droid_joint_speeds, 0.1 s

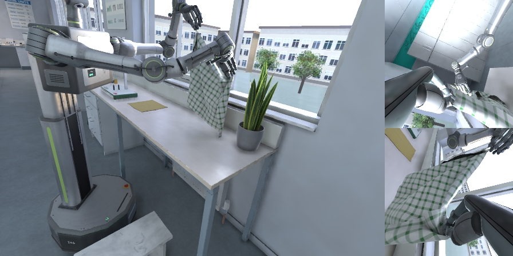R joints 80 6 43 64 -78 -90, 868 82 1241, 53 35 -77, -31 93 21, 0, tips 16 51 146, 26 57 149, 2 58 150, -15 58 145, -33 59 130. L joints 70 60 100 94 -89 -29, 638 313 1485, 58 -17 -80, -20 92 -34, 0, tips 18 -53 147, 26 -61 150, 7 -59 151, -15 -58 144, -33 -60 130. Torso joints 797. Camera 738 -1000 1380, -4 91 -41, 99 8 9

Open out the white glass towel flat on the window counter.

[-0.28, 0.01, 0.28, -0.06, -0.40, -0.04, 1.00, 0.000, 0.000, 0.000, 0.000, 0.000, 0.000, 0.000, 0.000, 0.000, 0.000, 0.000, 0.000, 0.000, 0.000, 0.000, -0.09, -0.19, 0.37, -0.13, -0.13, 0.52, 1.00, 0.000, 0.000, 0.000, 0.000, 0.000, 0.000, 0.000, 0.000, 0.000, 0.000, 0.000, 0.000, 0.000, 0.000, 0.000, 0.001]
